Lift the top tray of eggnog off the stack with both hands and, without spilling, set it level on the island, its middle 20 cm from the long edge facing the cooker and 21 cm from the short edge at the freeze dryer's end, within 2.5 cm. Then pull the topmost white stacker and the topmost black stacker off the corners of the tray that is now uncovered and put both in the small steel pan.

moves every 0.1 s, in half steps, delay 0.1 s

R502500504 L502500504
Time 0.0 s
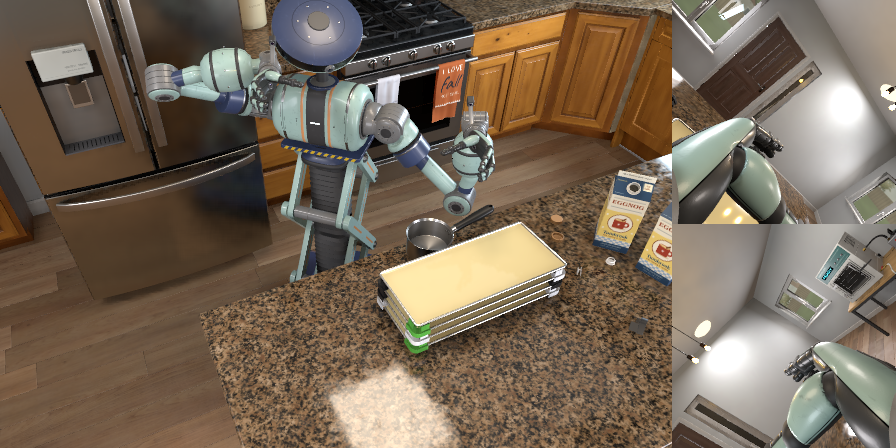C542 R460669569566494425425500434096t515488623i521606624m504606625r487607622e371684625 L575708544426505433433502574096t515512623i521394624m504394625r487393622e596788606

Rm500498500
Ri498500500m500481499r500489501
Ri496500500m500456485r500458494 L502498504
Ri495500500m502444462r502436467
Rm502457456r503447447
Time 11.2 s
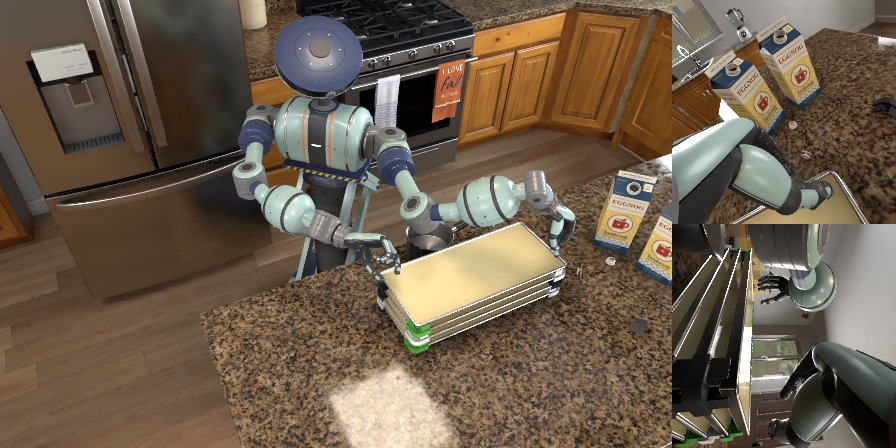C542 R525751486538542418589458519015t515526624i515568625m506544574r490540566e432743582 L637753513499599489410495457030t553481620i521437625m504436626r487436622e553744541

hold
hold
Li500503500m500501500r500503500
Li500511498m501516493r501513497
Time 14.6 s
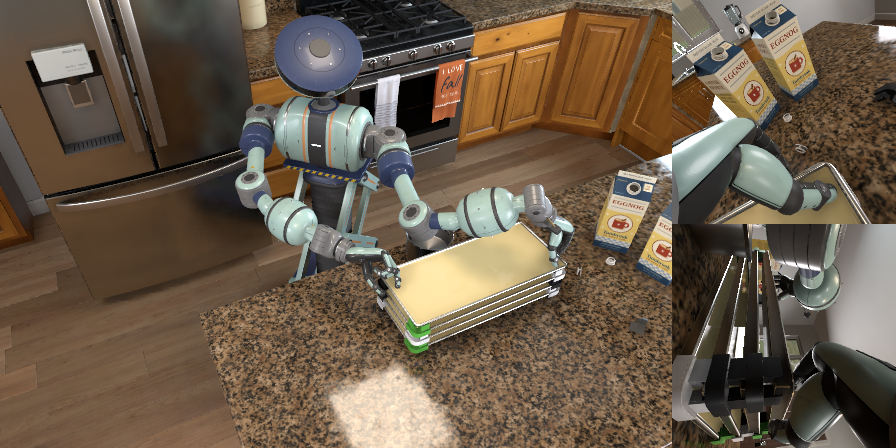C542 R526764486538542418589458519015t515526624i515568625m506544574r490540566e433752582 L639764513499599489410494457019t556486620i521450622m504453618r488449619e552751541

R500498506 Lt501493499
hold
hold
Lt502499498
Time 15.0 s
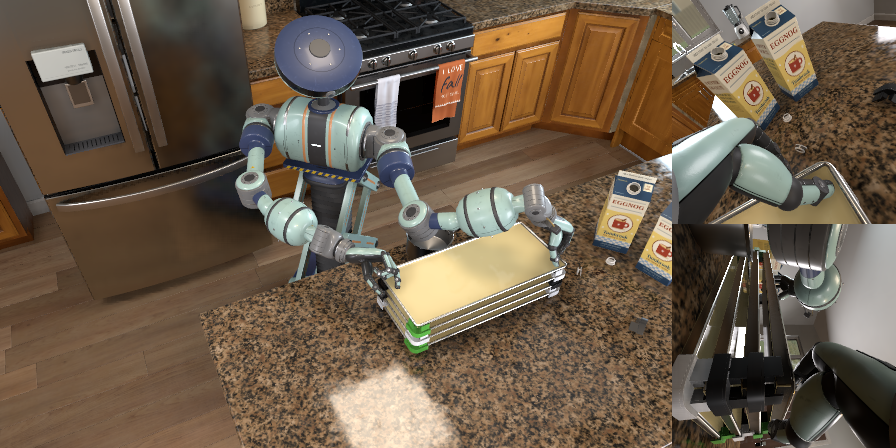C542 R526764486538542418589458519015t515526624i515568625m506544574r490540566e433752582 L639764513499599489410494457014t556481620i521450622m504453618r488449619e552751541

Lt502502498
Lt493485501i500505497r500503498
Lt490485503
Lt487486504
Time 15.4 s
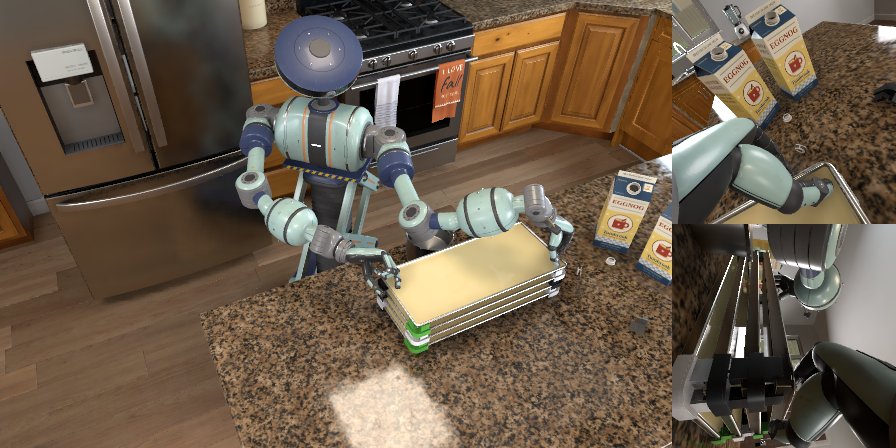C542 R526764486538542418589458519015t515526624i515568625m506544574r490540566e433752582 L639764513499599488410494457005t553474620i521454620m504453618r488452617e552751541

L502502504501500501500t486492503
Lt487495502
Lt489495502m501501500
Lt493496501i499502499m501502500
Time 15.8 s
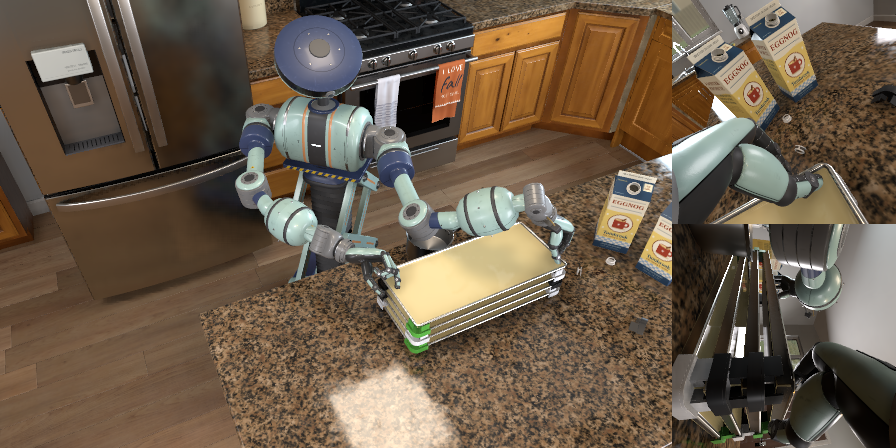C542 R526764486538542418589457519015t515526624i515568625m506544574r490540566e433752582 L639763513499599488410494457002t548470622i521454620m504453618r488452617e552751541

Lt499496500i499503498
Lt500496499i499504497m500503499
Li500505497m500503498
hold
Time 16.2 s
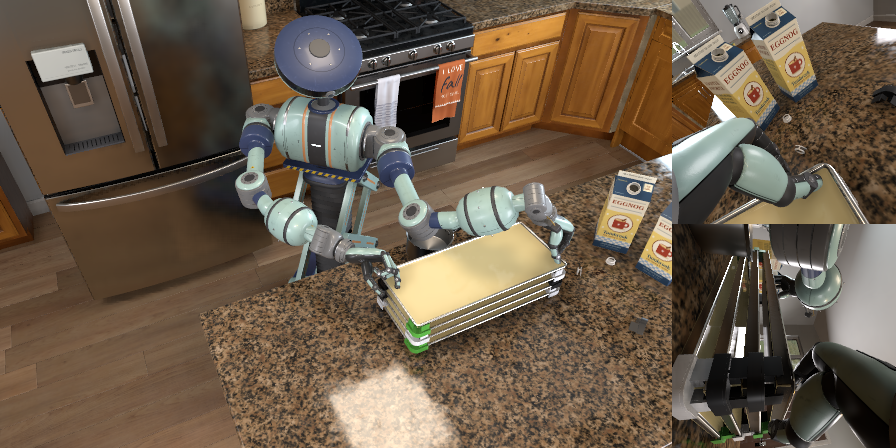C542 R526764486538542418589458519015t515526624i515568625m506544574r490540566e433752582 L639763513499599488410494457001t550470622i520455619m505455618r488452617e552751541

hold
Rt501503500i500497500 L500504503500500500500
R502496507t500504500i500495500 L500504503499500499500
R503494508i500495500 L502502504497498497500
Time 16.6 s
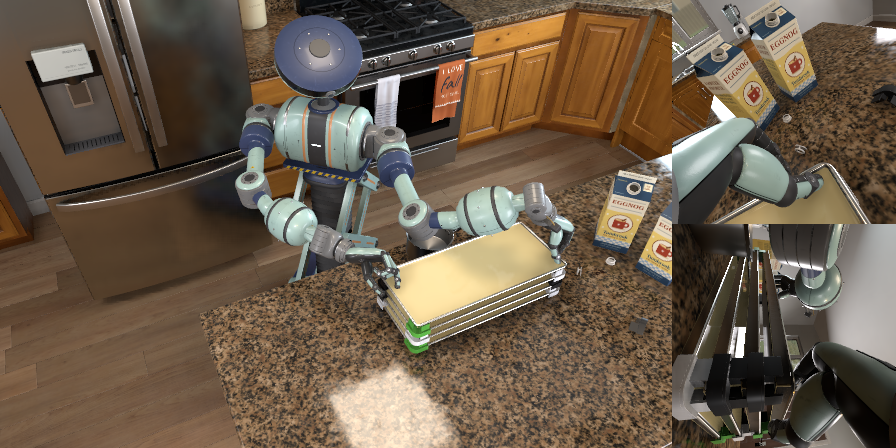C542 R526764486538542418589458519014t515527624i515567625m506544574r490540566e433752582 L639764513499599487410494458000t550470621i520455619m505455618r488452617e551751541

Rt500503500i500495500 L502500504497498497500
Rt500503500i500495500 Lt503495498i500499501m499498501
Ri500495500 L500498503499500499500t506495497m499496501
Rt500503500i501494500 Lt508495496i501498501m499495501
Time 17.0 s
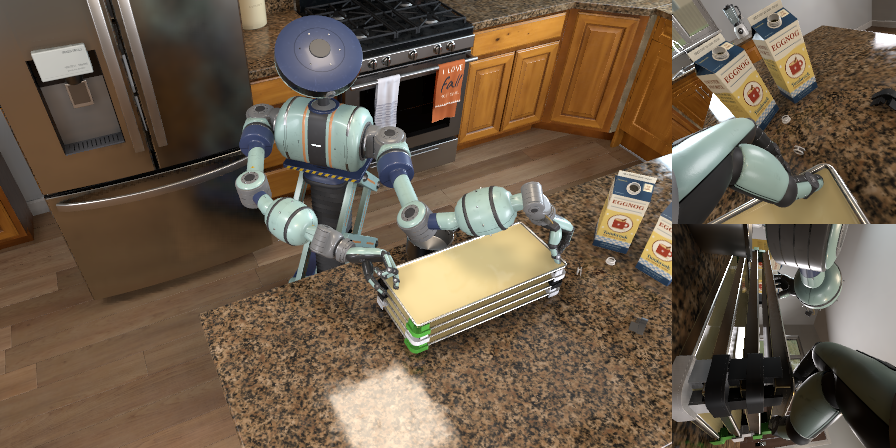C542 R526764486538542418589458519006t515531624i516560626m506544574r490540566e433751582 L639764513501599484410494458001t551470621i520454620m505454618r488452617e551752541

Rt500503500i501494500 Lt508495496i501499501m500498500
Rt500503500i501494500 Li501500500m500501500
Rt500503501i501494500 Lt501496499i500501500
Rt500503500i500499499 L503500503t497496501i499501499m500502500
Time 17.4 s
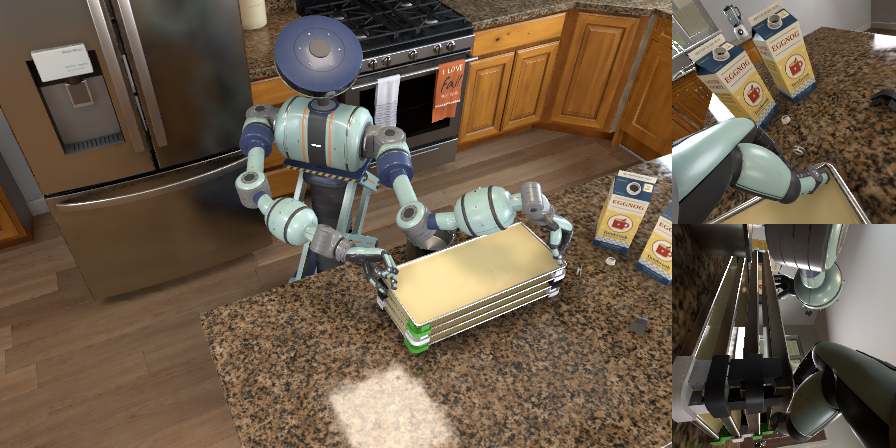C542 R526764486538542418588458519000t515534624i516555626m506544574r490540566e433751582 L639764513501599484409494458001t557469619i521453621m504453618r488452617e550752541

Rt500504500i500500499 L500500503500500500500t492497502i499501499
R500496506t500506500 Lt490496502
Lt491497502i500502499
Rt500505500 Lt491497502i500503499
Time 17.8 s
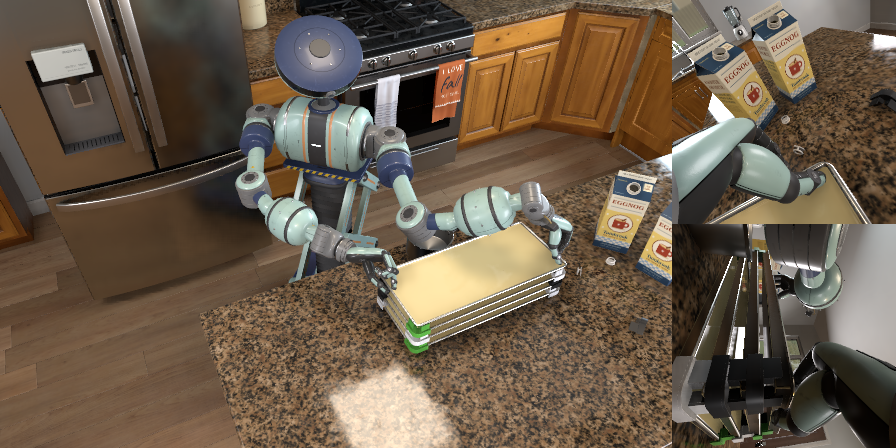C542 R526764486538542418589458519000t515539625i516556626m506544574r490540566e433751582 L639764513501599484409495458000t549469621i520454620m505454618r488452617e550752541

Ri500499500 Lt494497501i500504498
Rt501510496i502490496m500500499r500500499 Lt491486499i499504498m500502498r501504496
Rt502519492i503481492m500500497r500500497 Lt494475493i499505497
Rt503526488i505474488 Lt498476492
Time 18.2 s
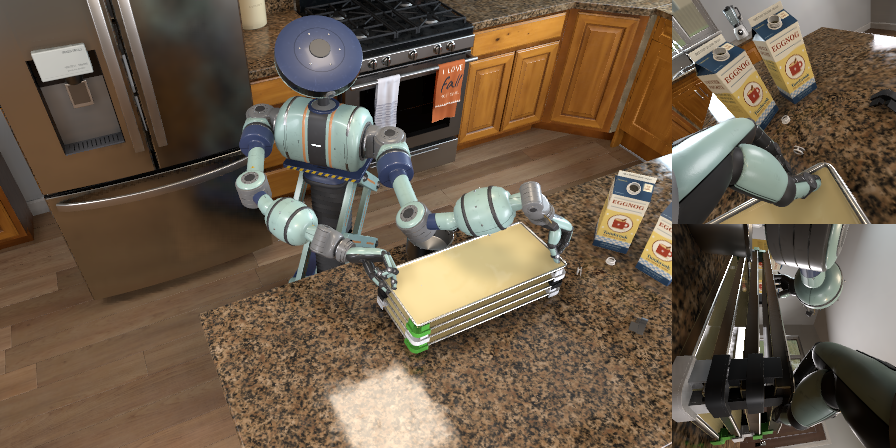C542 R526764486538542418589458519000t515542624i516554625m506544573r490540565e433752582 L639763513501599484409494458000t546467622i520454620m504454618r489453615e550752541

Rm500500497r500500497 Lt500477491i500506496m501504496r501505496
Rt503525488i505475488m500500497r500500497 Li500507496m501505495r501507494
Rt503526488i505475487m500500497 Lt499479492i500508495m500506494r501509493
Rm500500497r500500497 Li500509495m499508494
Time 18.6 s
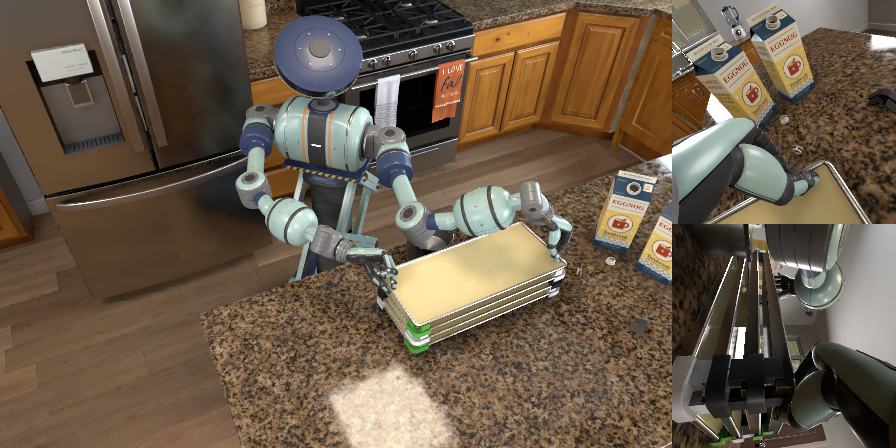C542 R526764486538542418588457519000t515542624i516553625m506544570r490540562e433752582 L639764513501599484409494459000t547466621i520454620m506454617r491454614e550752541

Rt504527487i505474486m500500497r500501497
Rm500500497
Rm500500497r500501497
Rm500500497
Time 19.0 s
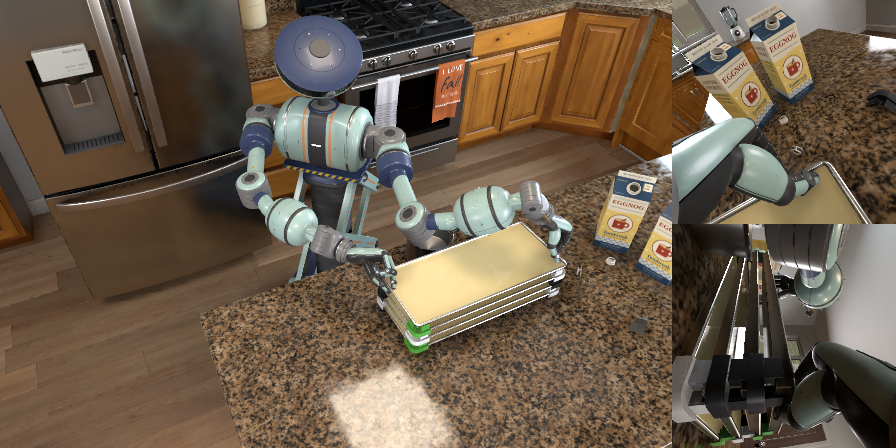C542 R526764486538542418588457519000t515542624i517553625m506544566r490541558e433752582 L639764513501599483409494460000t547466621i518455619m505455616r488455613e550752541

hold
Rm500501498r500501499
hold
hold
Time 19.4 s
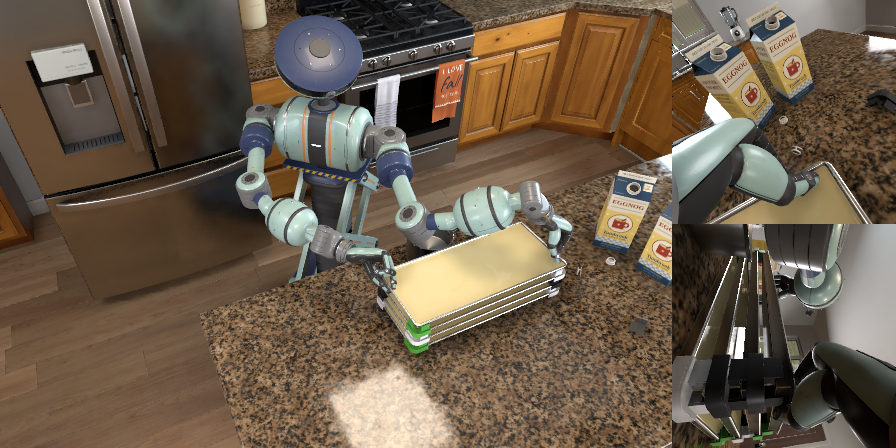C542 R526764486538542418588457519000t515542624i517553625m506545563r490542556e433752582 L639764513501599483409494460000t547466621i518455619m505455616r488455613e550752540

hold
hold
hold
hold
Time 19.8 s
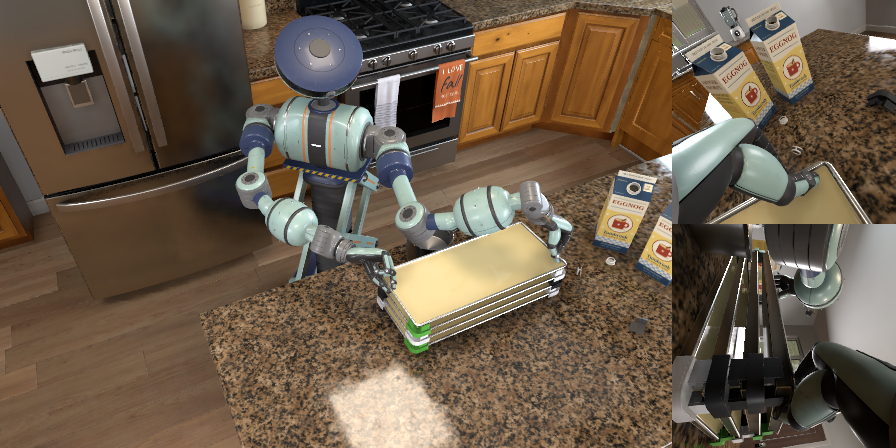C542 R526764486538542418588457519000t515542624i517553625m506545563r490543556e433752582 L639764513501599483409494460000t547466621i518455619m505455616r488455613e550752540

hold
hold
hold
L502498504500496500500
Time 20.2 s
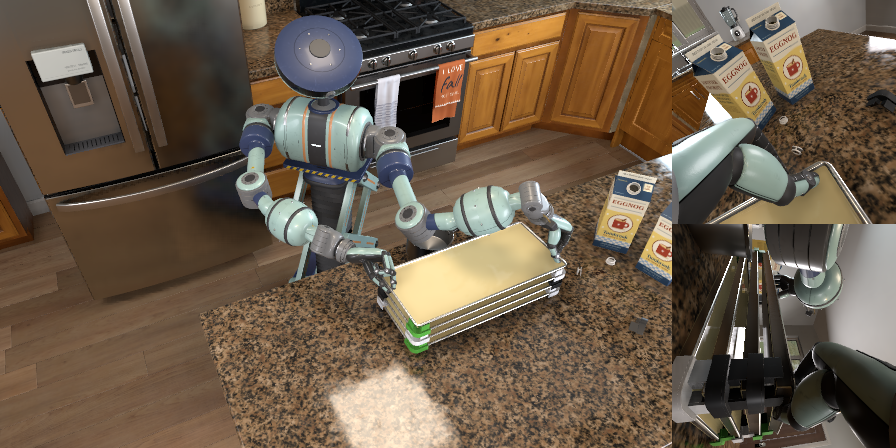C542 R526764486538542418588457519000t515542624i517553625m506545563r490543556e433752582 L639764513501599483409494460000t547466621i518455619m505455616r488455613e550752540

R500492508 L500498506499496499500
L499496504499494499500
R499492510 L500496503499494499500
hold
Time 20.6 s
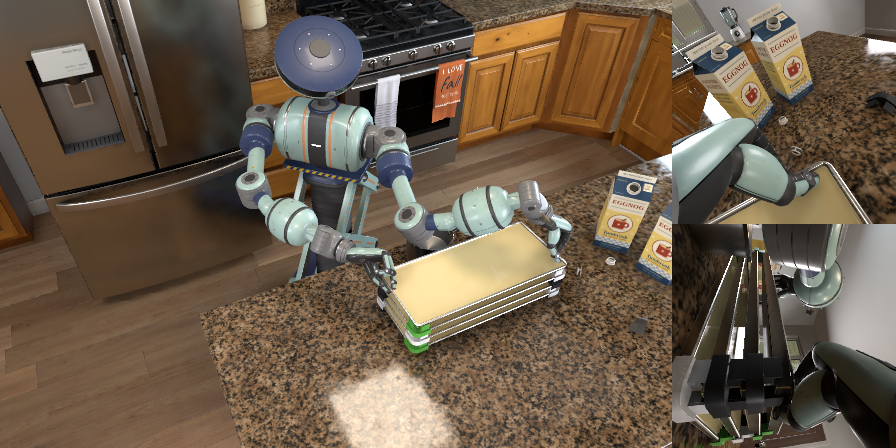C542 R526764486538542418588457519000t515542624i517553625m506545563r490543556e433752582 L639764513502598481409494460000t547467622i518455619m505455616r488456612e549753540

L499496504500496500500
hold
hold
hold
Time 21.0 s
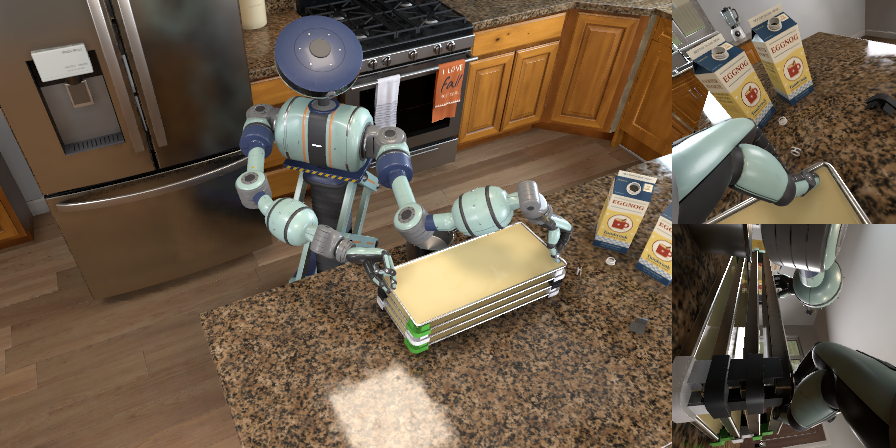C542 R526764486538542418588457519000t515542624i517553625m506545563r490543556e433752582 L639764513503598480409495460000t547467622i518455619m505455616r488456612e549753540

hold
hold
hold
R500490508 L499494504
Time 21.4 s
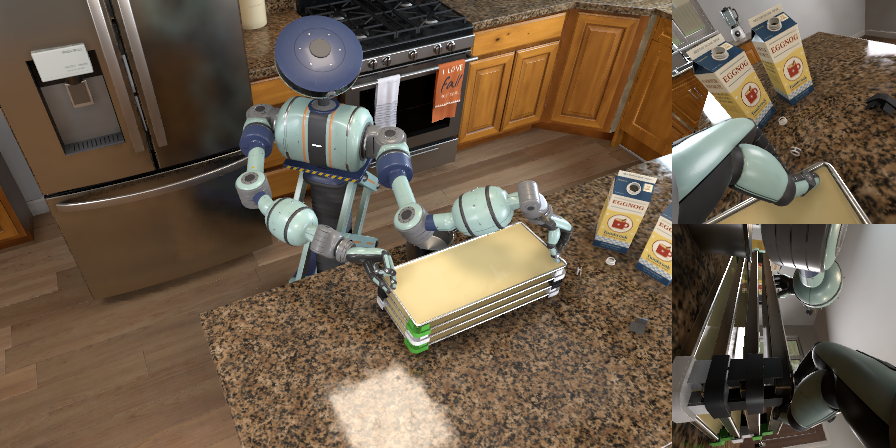C542 R526764486538542418588457519000t515542624i517553625m506545563r490543556e433752582 L639764513503598480409494460000t547467622i518455619m505455616r488456612e549753540

R500490508497502500500 L499492504499496499500
R499490510
R498488511497500500500 L499490504497496500500
hold
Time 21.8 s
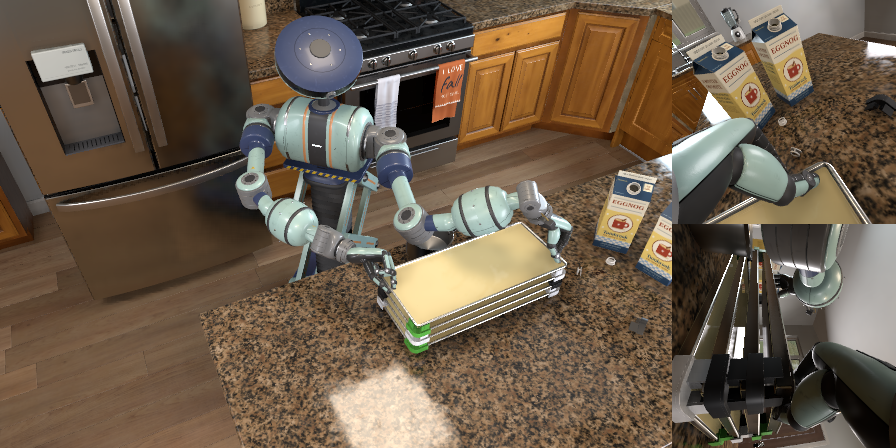C542 R526763486538541417588457520000t516542624i517553625m506545563r490543556e432752582 L639764513503598479408494460000t546467622i518455619m505455616r488456612e548753540

R499488510 L499488507t503478491i501500501m500500501r501500501
L499488507t507479490i501499501
R499488510499502499500 L499488507t507480491r501501502
Lt506483491i501504498m500504497r501505499
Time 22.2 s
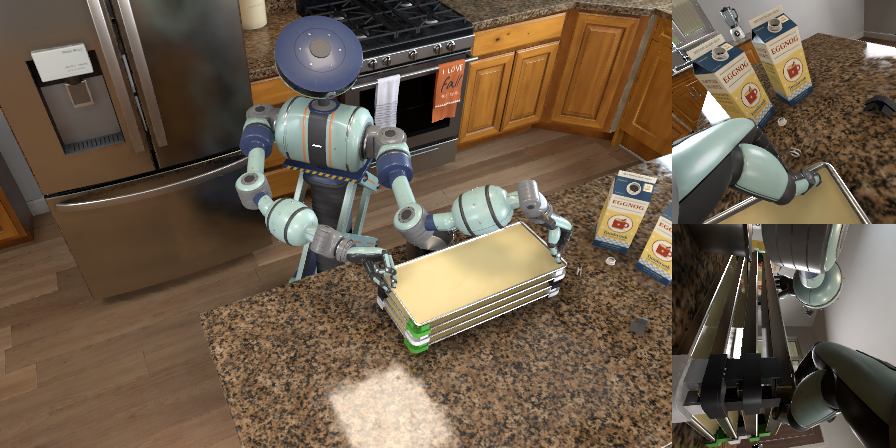C542 R527763486539540417588457520000t516542624i517553625m506545563r490543556e433752582 L639763513503598479409494460000t551463620i519451622m505452619r489452615e548752540

R495490509 L500490506t505483492i501507496m500508495r501508496
Lt505483492i501510495m501509493r501510494
Li500511494m501509493
hold
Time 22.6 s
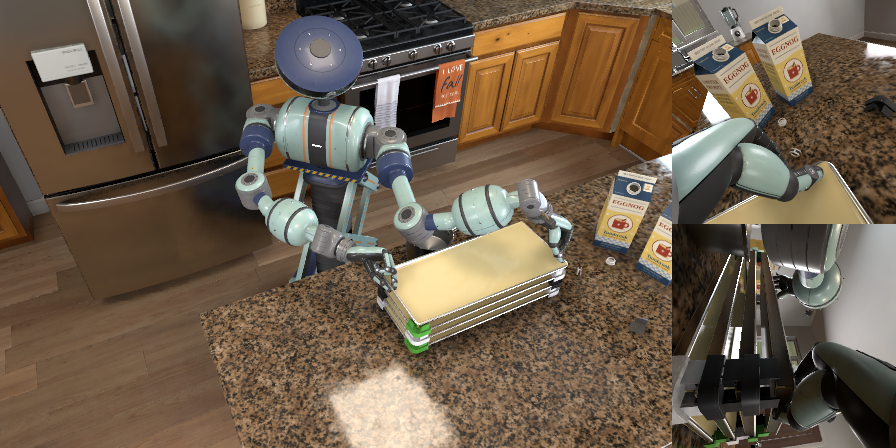C542 R527763486539540417588457520000t516542624i517553625m506545563r490543556e432752582 L639763513503598479408494460000t555465619i522453621m504455617r488456614e548752540

hold
Lt493481496i498502499m501500500r501500498
Lt490482497i498502498r500498499
Li498503497r500498499
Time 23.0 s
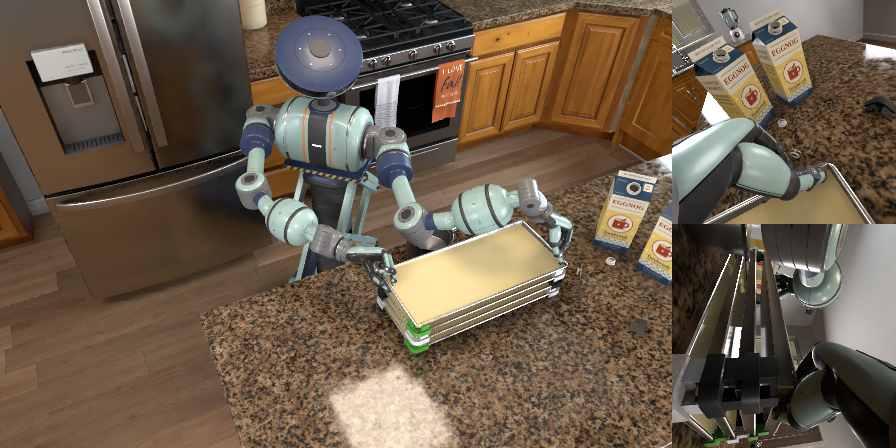C542 R527763486539540417588457520000t516542624i517553625m506545563r490543556e433752582 L639763513503598479408494460000t553465620i522452621m505453618r487454614e548752540

Lt490484497i498506496m500503497r501501497
Lt489484497i498510495m500506495r502505496
L500492508500496500500t490484497m500509493r503508494
hold
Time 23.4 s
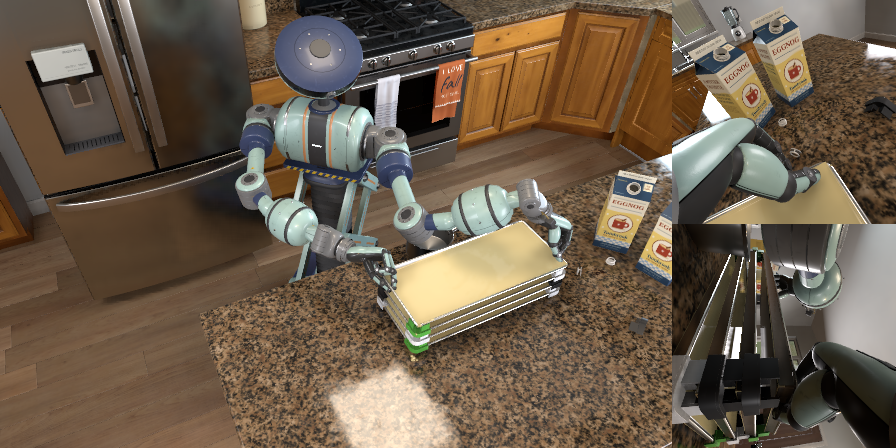C542 R527763486539540417588457520000t516542624i517553625m506545563r490543556e432752582 L639763513503598479409494460000t549465621i523452621m505453617r487453613e548752540

hold
L499494504t504482493m500501500r501502500
R498496509 L499496504t505481492m500502499r502503501
L499498504t505482492r502505500
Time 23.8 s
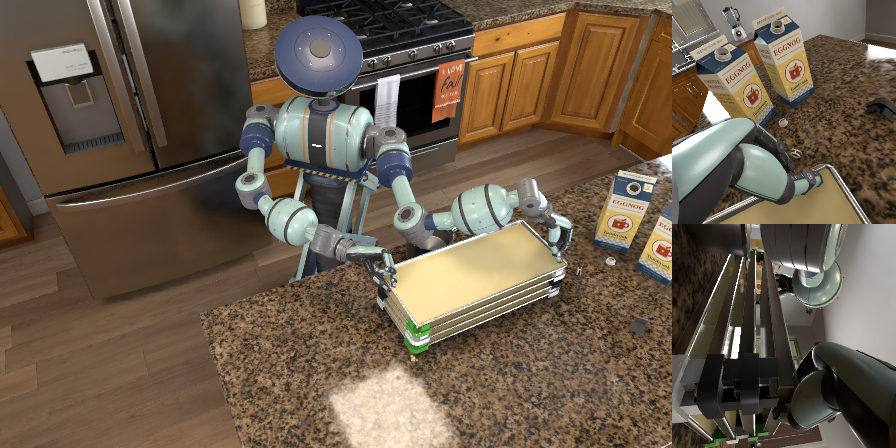C542 R526763486539540417588457520000t516542624i517553625m506545563r490543556e433753582 L639763513504598478409494460000t551466621i524453621m505454617r487455613e548753540

R498494509 Lt504482493m500504497
R498494511 L499498504t504482493m500505496r502507496
R499496510 Li496507496m499506495r502506495
R498496509 L499500504
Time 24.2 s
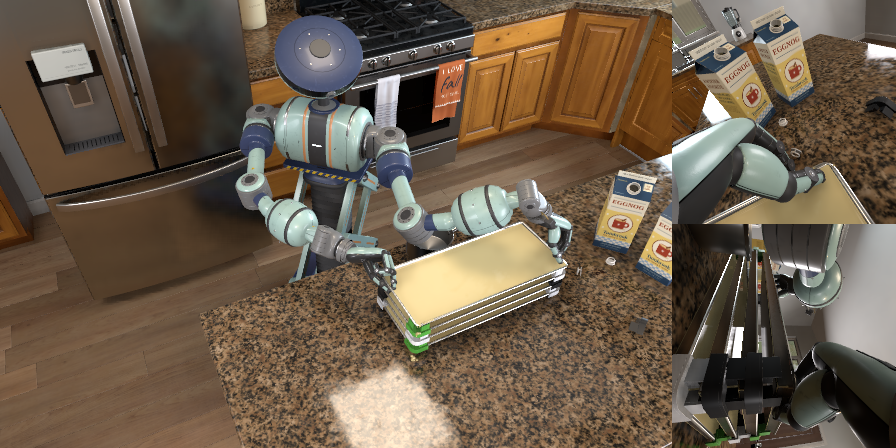C542 R526763486539540417588457520000t516542624i517553625m506545563r490543556e433753582 L639763513504598479409495460000t554467620i524454621m505455617r488456615e548753540

hold
R498496509 L500500503t496482496m500501500r499500499
Lt493483496m500501499r499501498
Lt490483498r499501498
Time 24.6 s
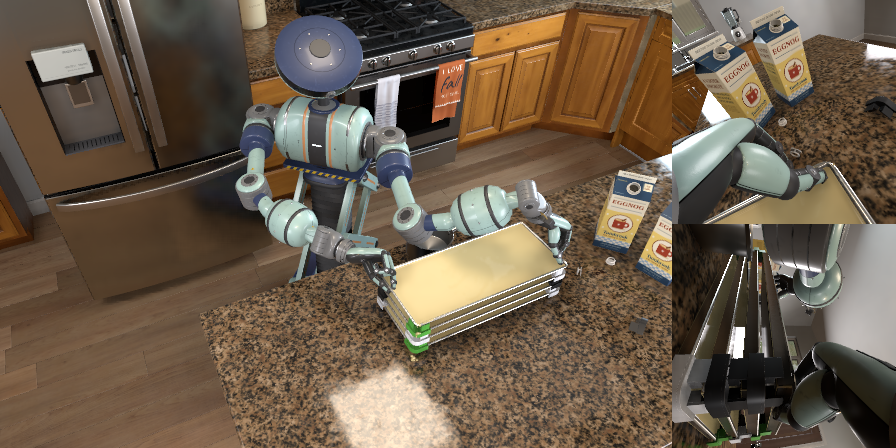C542 R526764486539540417588457520000t515542624i517553625m506545563r490543556e433754582 L639763513504598478408495460000t553466620i523454621m505454617r489455614e548753540

Lt490484497m500503497r500502497
Lm500505497r500504496
Lt491484497i497507496m499506496r501506495
Lt494483496m499507495r502508495
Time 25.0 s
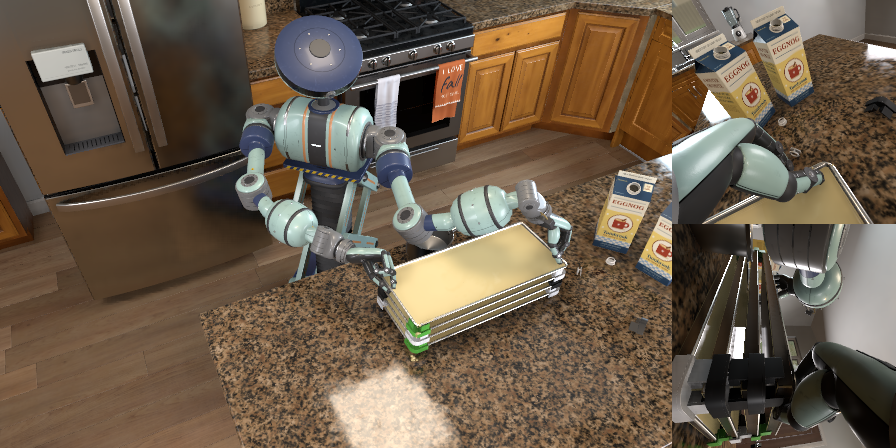C542 R526764486539540417588457520000t515542624i517553625m506545563r490543556e433754582 L639763513504598478409494460000t551466621i522454620m506455616r488455613e548753540

hold
Lt500482494m499501500r501501500
Lt503482493r501502500
Lt506501497i500501500r501503500
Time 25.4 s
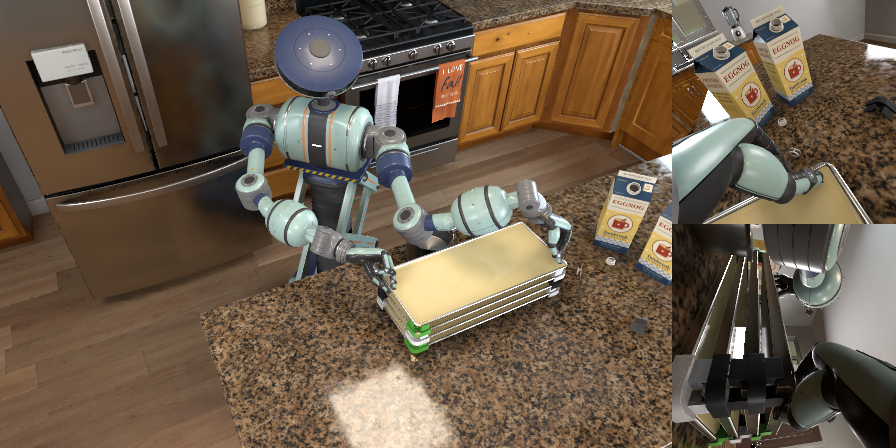C542 R526764486539540417588457520000t515542624i517553625m506545563r490543556e433754582 L639763513504598478409494460000t551467621i521454620m505455617r488455613e548753540

Lt506509497i500501500m500503499r501505499
Lt505508497m500504498r502506498
Lt501509498m500504497r502505497
Lt497503501i500499500m500503497r500504496
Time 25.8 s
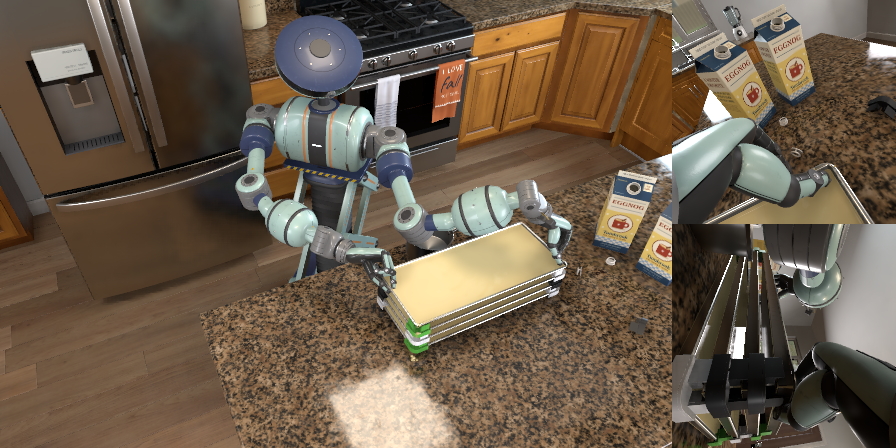C542 R526764486539540417588457520000t515542624i517553625m506545563r490543556e432754582 L639764513504598479409494459003t557474618i521455620m505457616r490458613e548753540

Lt496498502i500499500m500501497r499500498
R500494508 Lt496496503m500499498r499498499
Lt498496502m500498499r500497499
Lm500498501r499497499
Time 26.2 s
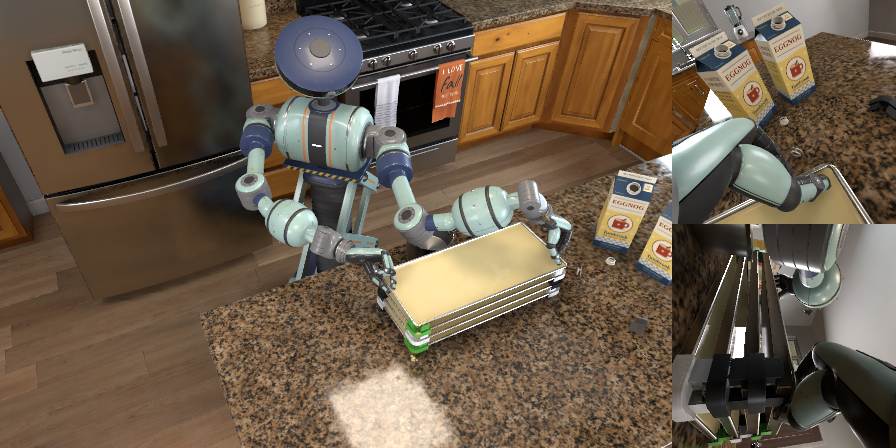C542 R526764486539540417588457520000t515542624i517553625m506545563r490543556e432753582 L639764513504598479409494458003t553473620i521454620m505455615r490455612e548753540

Lm500499502r499499500
Lm500500502r499501500
Lm500502501r500505500
hold
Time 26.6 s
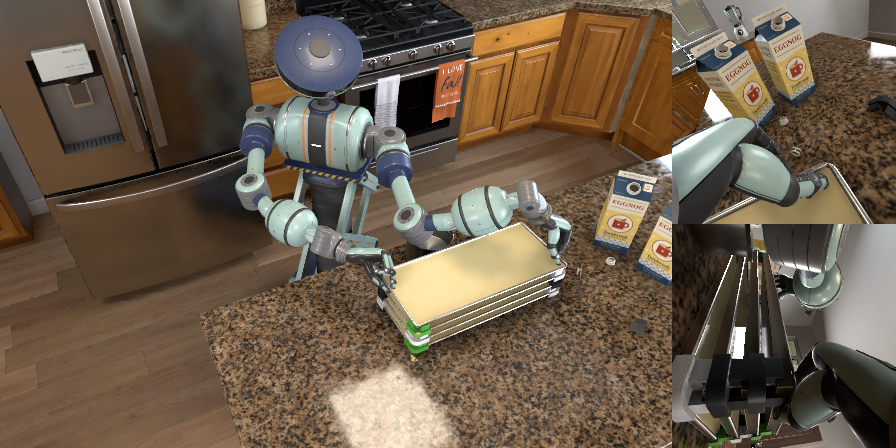C542 R526764486539540417588457520000t515542624i517553625m506545563r490543556e432753582 L639764513504598479409494458003t553472621i521454620m505454617r489454613e548753540

Lm499501499r501505500
Lm500501498r501505499
Lm500501497r501505498
Lm500502497r501504496
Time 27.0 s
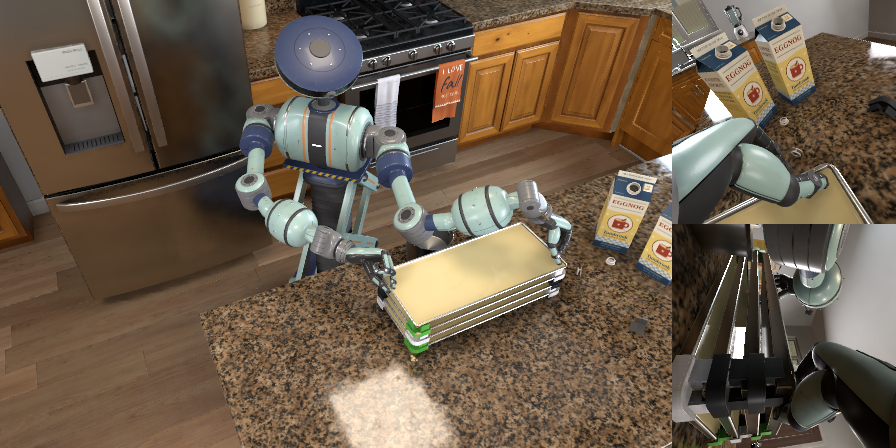C542 R526764486539540417588457520000t515542624i517553625m506545563r490543556e432754582 L639763513504598479409494458002t553472621i521454620m505455616r489457614e548753540

Rt503527487i504475487r500501500 Lr501503497
Rt502518492i502484492m500500502r500500502 Lr500500498
Rt501502498i500498498m500499506r500499505 L499498501501498501500m500502500r499499498
R502496507t500491500i498507500m500500508r500497509 L500498500503498503500r499499498
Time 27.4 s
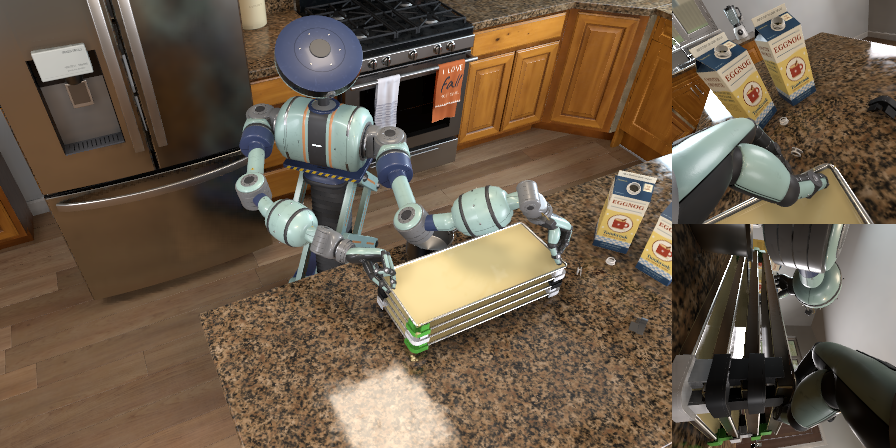C542 R526764486539540417588457520000t515542624i521552625m506545564r490543557e432753582 L639764513504598479409494458002t553472621i521454620m505456615r489456613e549753540

R502496504t499490501i494510501m500500506 L503498500506498503500m500502502
R501496499t500491501i497510502m500500506r500499505 L504498501506498503500r500501499
R503496494t500496501i498504501m500499504 L504498501506498503500r500503500
R504498493t500499500 L504498498506498503500t499498499m500500499r500504500
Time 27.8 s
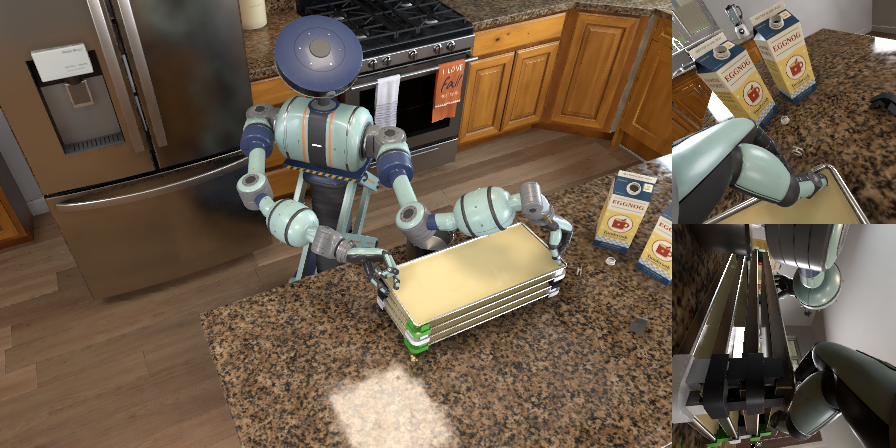C542 R527764485538540417588457520007t515531625i516562626m506544573r490540566e435754583 L640764513502599484410494457003t553473621i521454620m505457617r489455612e551752541

R507498495t500501500e543502501 L504498498504498504500t498497498m500499498r501505500
R509498502500500500500e533486500 L504498501503498503500t497495498m500496499r501505499
R504494504i500499500e528476499 L503498503r502505498
R494494500499502501500e521482500 L500498503501498501500t498492499m500498499r501504496
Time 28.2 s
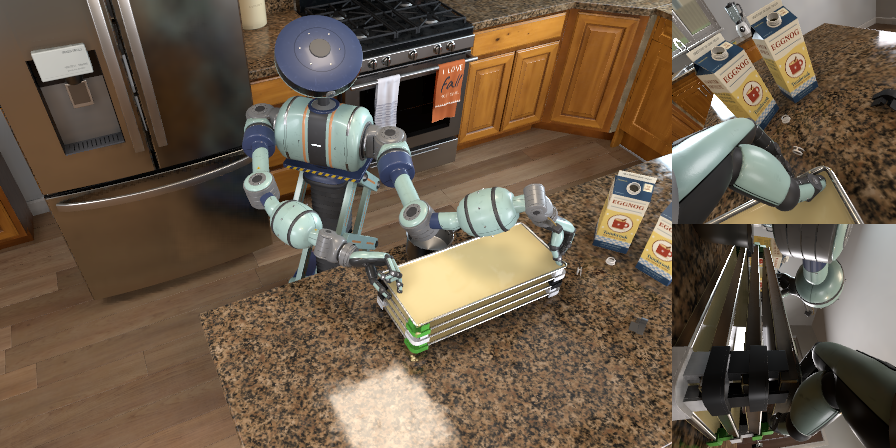C542 R529764483539540417588457520006t515532625i515562626m506544574r490540566e439750582 L640764512500599486411494456005t551474620i521454620m505454616r489457614e552751541

Re518492500 L500498503
R497498506
Lm500503500r499498499
Lt497493499r499496499
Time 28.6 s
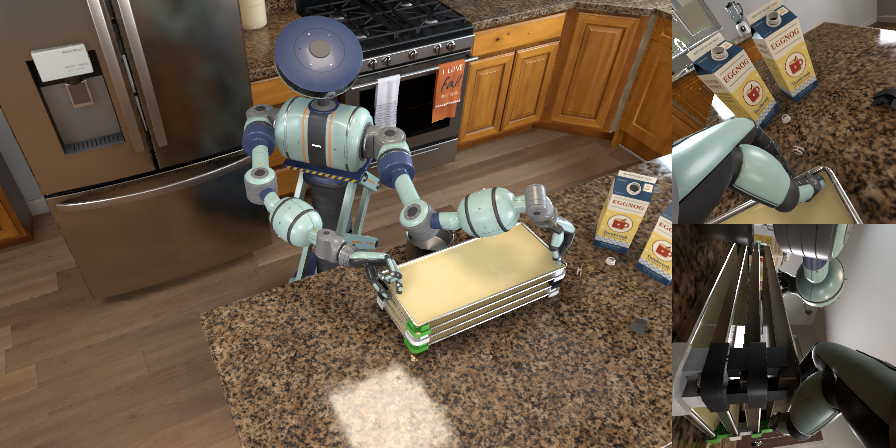C542 R528764482538540417588457520005t515532625i515561626m506544574r490540566e439748582 L640764512500599486411494456005t550473620i521454620m505452616r491457613e553751541

Lr499496500
Lr499498499
Lm500502500r499503498
Lt499494499m500503499r500506497
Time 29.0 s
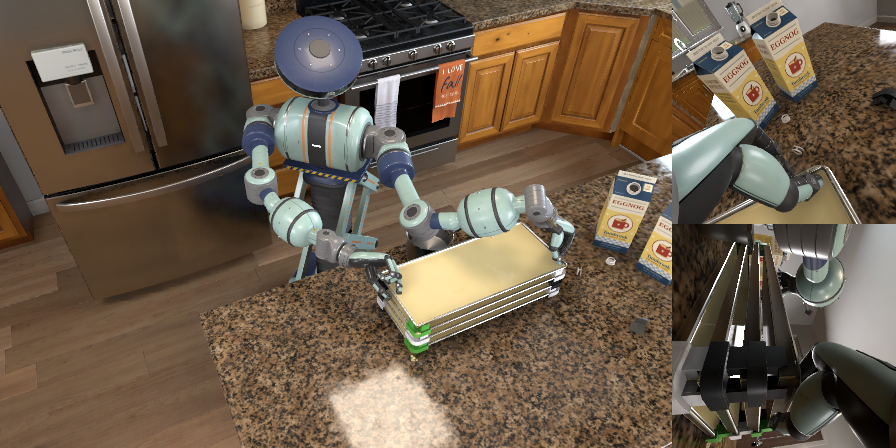C542 R528764482538540417588457520005t515532625i515561626m506544574r490540566e439748582 L640764512500599486411494456002t549471620i521454620m505455616r489452613e553751541

R502496510
Lt500494499m500500499r501504499
Lt501493498r501505499
Lr501506499
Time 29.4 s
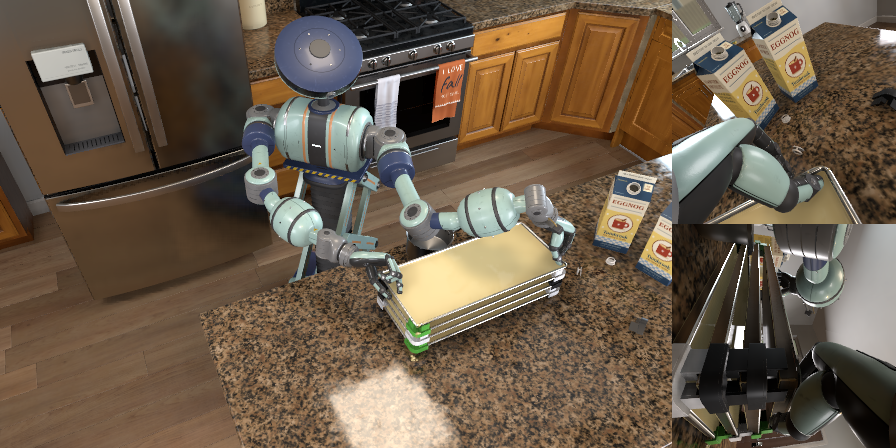C542 R528764483538540417588457520005t515532625i515561626m506544574r490540566e439748582 L640764512500599486411494456002t550472620i521454620m504456616r489455613e553751541

Lt501493498m500500499r501507498
Li499503497m501503496r500506496
Lm501504495r500505496
Li500503497m501506494r499501497
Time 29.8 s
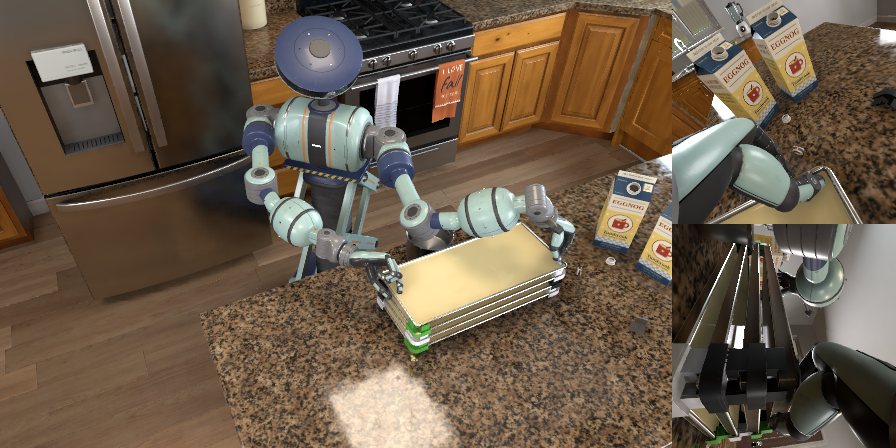C542 R528764483538540417588457520005t515532625i515561626m506544574r490540566e439748582 L640764512500599486411494456003t551473620i520456619m504456615r490458614e553751541

Lt499492499i500502498m501507495r499496500
Lt498492499i500503498m501508495r499495500
Lt497492499i500505496r498495500
hold
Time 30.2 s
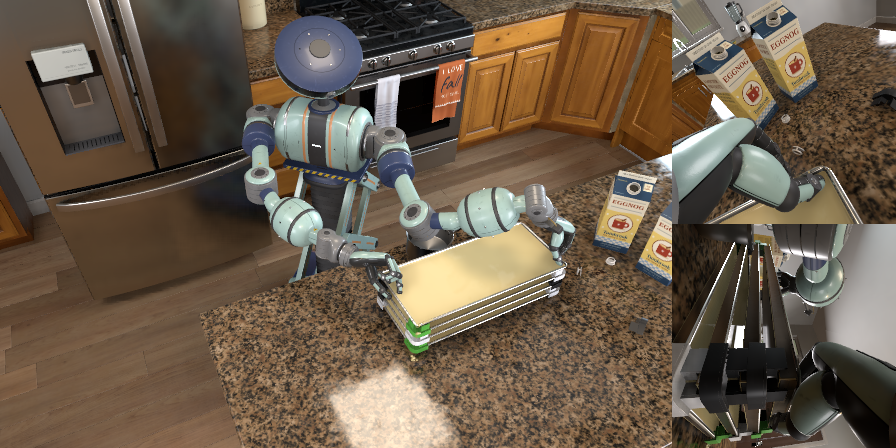C542 R528764483538540417588457520005t515532625i515561626m506544574r490540566e439748582 L640764512500599486411494456001t551473620i520457617m505457614r489454613e553751541

Lt498492499i500502499m500500499r500503499
Li501503499
Lt497492499i501504498
Li500507496m500503497r501503499
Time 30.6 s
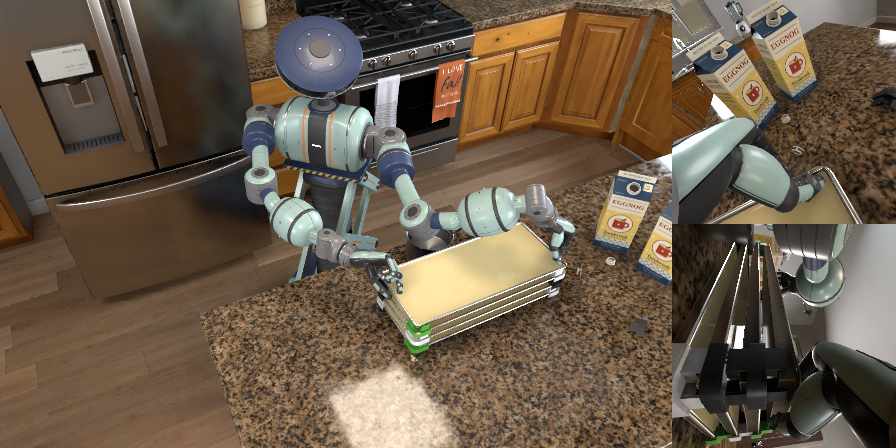C542 R528764483538540417588457520005t515532625i515561626m506544574r490540566e439748582 L640764512500599486411494456001t550472620i520457617m505455615r488455613e553751541

Li499508494m500505496r501504498
Li499509494m500506495r501506498
hold
hold
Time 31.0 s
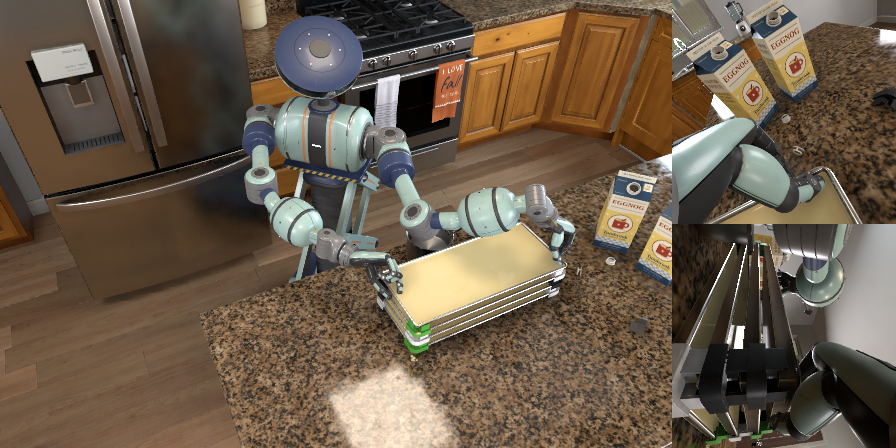C542 R528764483538540417588457520005t515532625i515561626m506544574r490540566e439748582 L640764512500599486411493456001t550473620i520458616m505457614r489457613e553751541

hold
L499496504
hold
hold
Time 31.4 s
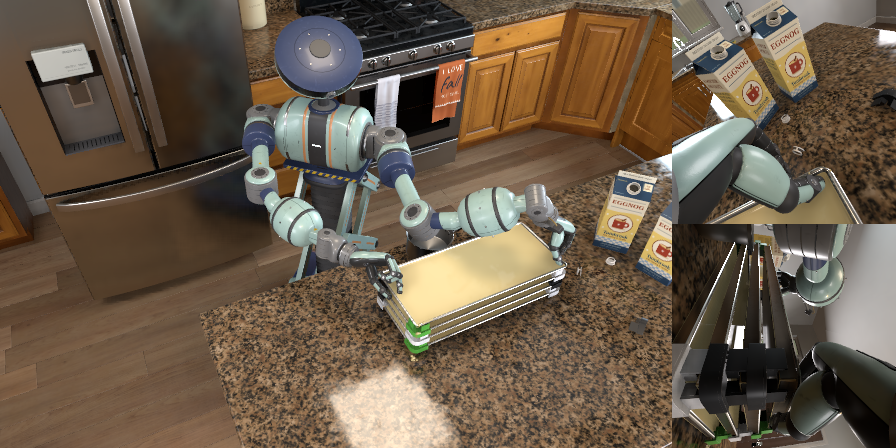C542 R528764483538540417588457520005t515532625i515561626m506544574r490540566e439748582 L640764512500599485411493456001t550474620i520459616m505457614r489458613e553751541

Rt500505500i501495500
Rt500506500i501494500 Lt499491498i500500499m500501499r500497499
Rt500506500i501493500 Lm500501500r500495500
Rt500506499i501493499 Li500501498r500495500
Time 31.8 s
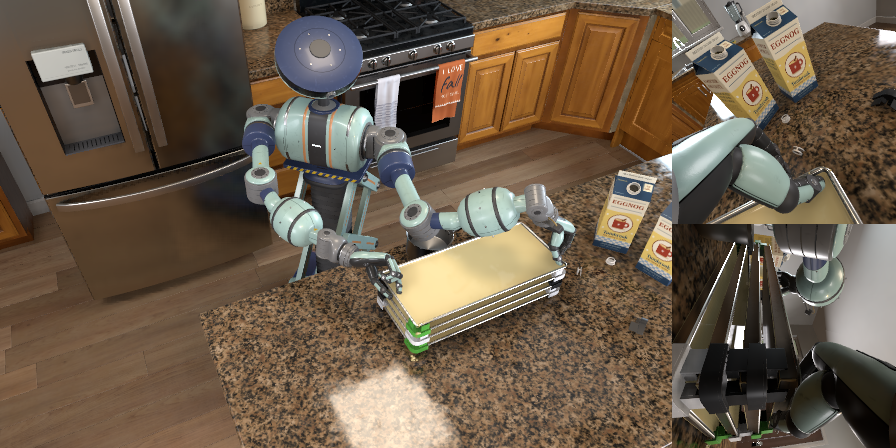C542 R528764483538540417588457520000t515537625i516557626m506544574r490540566e439748582 L640764512500599486411493456001t550473620i520457617m505456615r489456613e553751541

Rt500506500i501493499 Li500503497m500503498r500497500
Ri500498500 L502496504i500506496m500504497r501501499
Rt501511496i502488496m500500499r500500499 Li499508495m500505495r501503499
Rt502522491i504476490m500500497r500500497
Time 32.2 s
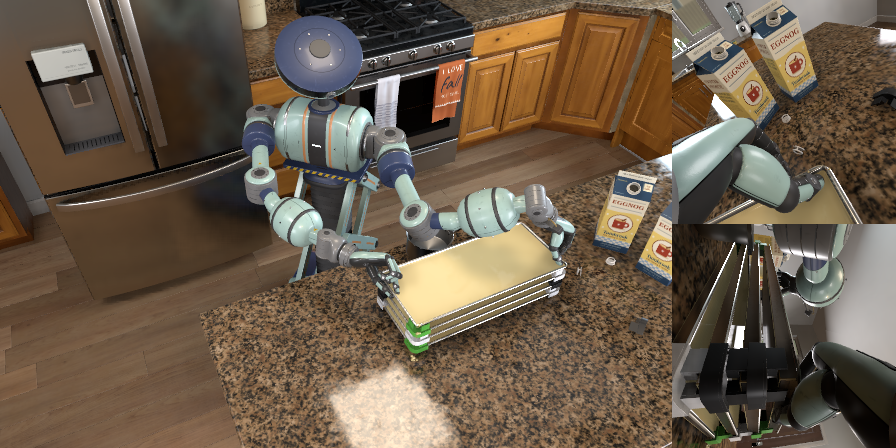C542 R528764483538540417588457520000t515539626i516554626m506544574r490540566e439748582 L640764512500599486411494455001t550472619i520456616m505456615r489453613e553751541

Rt504531485i506468484
Rm500500497r500500497 Li499502499m500501499r500503500
Rm500500497r500500497 Lt497492499i499503499r500504499
Rm500500497 Li499504499r500506499
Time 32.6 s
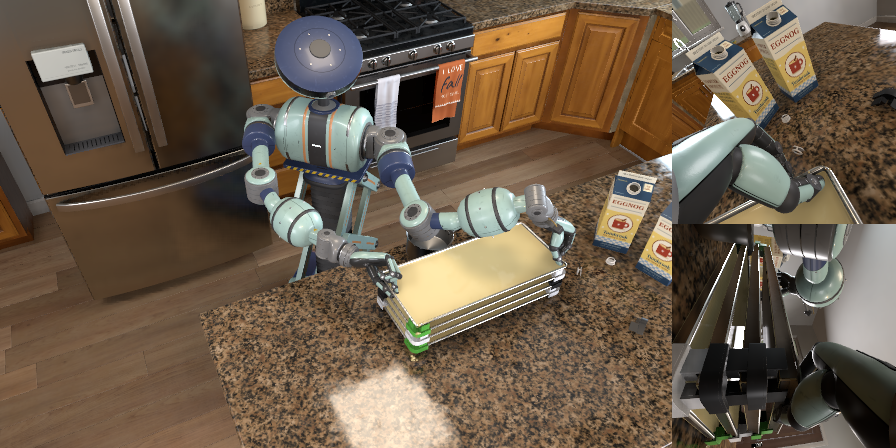C542 R528764483539540417588457520000t514540625i517551625m506544570r490540562e439748582 L640764512500599486411494456001t550472620i520457617m505456615r490455613e553751541

Rm500500497r500500497 Lt496492499i500506497m500503498r500506498
Li500507495m500504496r500506497
Rm500500497r500501497 L499496504i500507495m500505496r501504496
L497496503
